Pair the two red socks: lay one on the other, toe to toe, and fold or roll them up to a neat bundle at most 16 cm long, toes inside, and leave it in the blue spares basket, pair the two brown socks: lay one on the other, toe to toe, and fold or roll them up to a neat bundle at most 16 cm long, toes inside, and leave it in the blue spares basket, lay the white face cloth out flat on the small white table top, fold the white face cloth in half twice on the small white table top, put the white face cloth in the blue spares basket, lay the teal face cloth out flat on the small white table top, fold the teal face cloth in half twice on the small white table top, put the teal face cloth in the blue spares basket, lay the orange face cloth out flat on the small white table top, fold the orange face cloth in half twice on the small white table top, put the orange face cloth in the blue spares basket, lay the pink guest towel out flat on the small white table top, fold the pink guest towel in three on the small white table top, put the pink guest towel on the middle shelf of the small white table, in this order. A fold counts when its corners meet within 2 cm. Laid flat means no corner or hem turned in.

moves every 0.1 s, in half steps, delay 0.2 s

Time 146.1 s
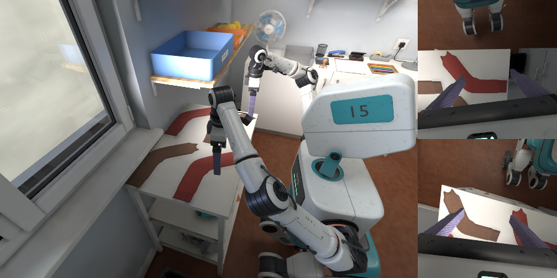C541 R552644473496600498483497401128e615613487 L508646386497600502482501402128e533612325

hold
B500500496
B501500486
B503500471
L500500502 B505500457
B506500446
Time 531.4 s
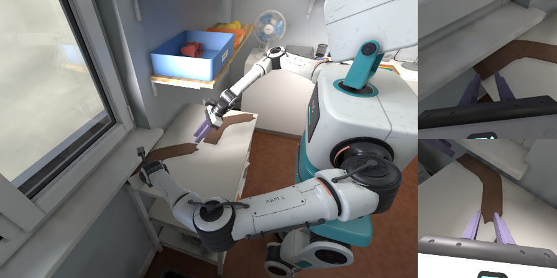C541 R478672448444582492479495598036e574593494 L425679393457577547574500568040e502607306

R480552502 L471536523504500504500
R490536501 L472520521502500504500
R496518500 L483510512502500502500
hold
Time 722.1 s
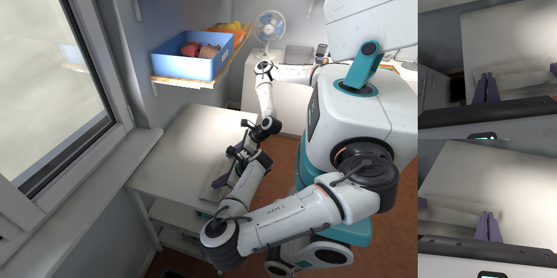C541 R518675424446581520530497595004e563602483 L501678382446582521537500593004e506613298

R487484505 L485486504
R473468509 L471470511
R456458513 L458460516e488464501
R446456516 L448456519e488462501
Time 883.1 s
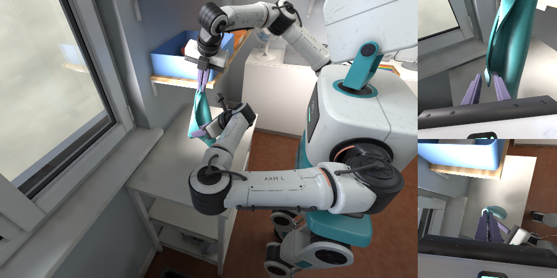C541 R492591430485594531595522479004e560541452 L484637420439566544558500581032e499591317

hold
hold
hold
hold
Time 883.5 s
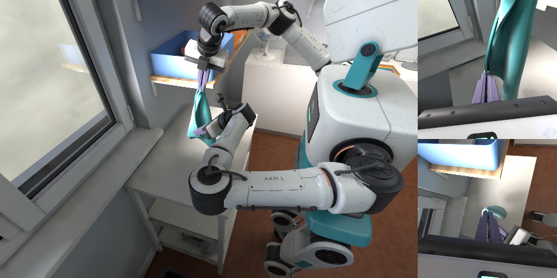C541 R492591430485594531595522479004e560541452 L484637420439566544558500581003e499591317

hold
hold
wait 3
R500500502502494498500 L498498496500502500500
R498500502504484496500 L497494490500506500500
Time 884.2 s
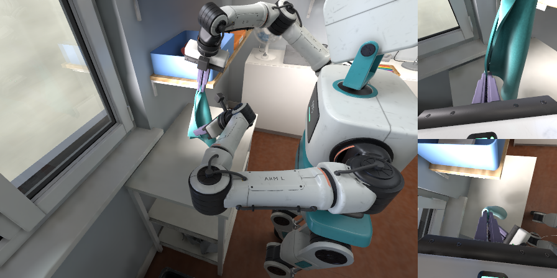C541 R492591430485594531595522479004e560541452 L484637420439566544558500581003e499591317

R498500500505476494500 L496492483500508500500
R498500500507470495500 L496492481500510500500
R496500502509468495500 L494492481500510500500
R496498502509468493500 L494492481500510500500
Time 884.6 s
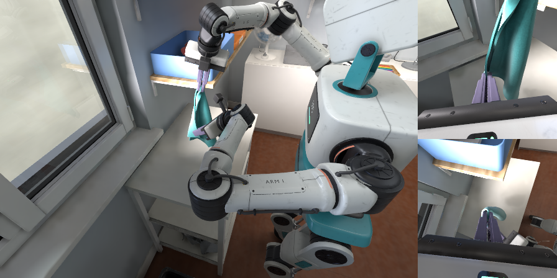C541 R491591430484593532597520490004e560541453 L483636417441566546561500579003e499591312

R496498502509468493500 L494492481500510500500
R498500500509468493500 L496492481500512500500
R498500500509468493500 L496490481500512498500
R498500502509468495500 L494490481500510498500
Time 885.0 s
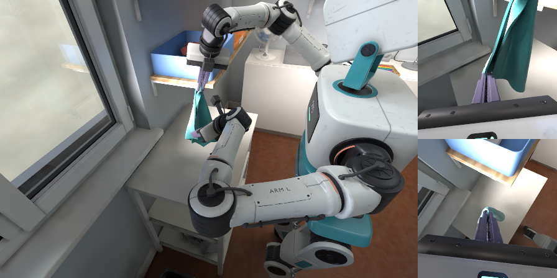C541 R490591430480592534598515515004e560541455 L482634413444566550567500574003e500590304

R498502500509468495500 L496490481500510500500e508484467
R496500500509468493500 L498490484500510500500
R496500500511468493500 L496488481498510500500
R498502498511468495500 L494488481498510500500
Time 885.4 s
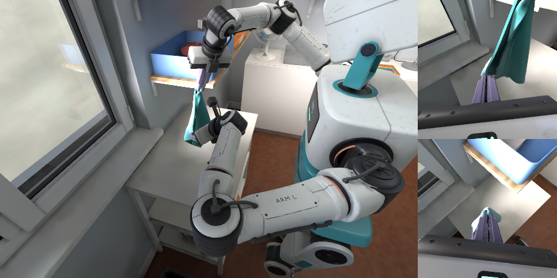C541 R489591430476591534590508542004e561541457 L481631409449566555573500568003e502587294

R498500498510468497500 L492488481500510498500
R498498500511468495500 L492488481500510498500
R498500498511468495500 L492488481498510500500
R496502498511468495500 L494488481498510500500
